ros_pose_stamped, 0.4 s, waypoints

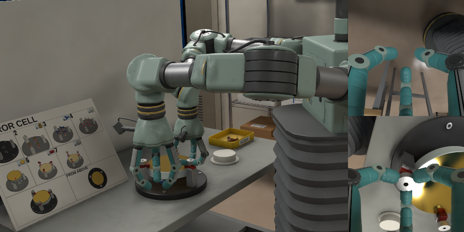R 444 -131 90, -1 0 -100, 70 -71 -1, 20, tips 0 -18 132, 16 9 132, -15 9 132. L 534 264 210, 0 0 -100, 0 -100 0, 29, tips 0 23 146, 20 -11 147, -19 -11 147. Base. Camera 491 1294 647, 0 -96 -27, -100 2 -6
right_pose: {position: {x: 0.4437, y: -0.1314, z: 0.0903}, orientation: {x: -0.926, y: -0.379, z: 0.003, w: 0.002}}
right_gripper: {position: 0.0203}
right_thumb: {thumb_x: 0.0000, thumb_y: -0.0185, thumb_z: 0.1317}
right_index: {index_x: 0.0160, index_y: 0.0087, index_z: 0.1320}
right_middle: {middle_x: -0.0152, middle_y: 0.0092, middle_z: 0.1318}
left_pose: {position: {x: 0.5339, y: 0.2636, z: 0.2101}, orientation: {x: 1.000, y: 0.000, z: -0.001, w: 0.001}}
left_gripper: {position: 0.0293}
left_thumb: {thumb_x: 0.0000, thumb_y: 0.0230, thumb_z: 0.1463}
left_index: {index_x: 0.0196, index_y: -0.0111, index_z: 0.1468}
left_middle: {middle_x: -0.0193, middle_y: -0.0113, middle_z: 0.1467}
base: {forward: 0.0000, left: 0.0000, turn_left: 0.000}

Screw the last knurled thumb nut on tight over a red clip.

right_pose: {position: {x: 0.4439, y: -0.1311, z: 0.0909}, orientation: {x: -0.989, y: 0.148, z: 0.003, w: -0.001}}
right_gripper: {position: 0.0057}
right_thumb: {thumb_x: 0.0000, thumb_y: -0.0136, thumb_z: 0.1288}
right_index: {index_x: 0.0072, index_y: 0.0056, index_z: 0.1270}
right_middle: {middle_x: -0.0085, middle_y: 0.0045, middle_z: 0.1269}
left_pose: {position: {x: 0.5337, y: 0.2633, z: 0.2103}, orientation: {x: 1.000, y: 0.000, z: -0.001, w: 0.002}}
left_gripper: {position: 0.0296}
left_thumb: {thumb_x: 0.0000, thumb_y: 0.0232, thumb_z: 0.1464}
left_index: {index_x: 0.0200, index_y: -0.0112, index_z: 0.1469}
left_middle: {middle_x: -0.0197, middle_y: -0.0114, middle_z: 0.1468}
base: {forward: 0.0000, left: 0.0003, turn_left: 0.001}
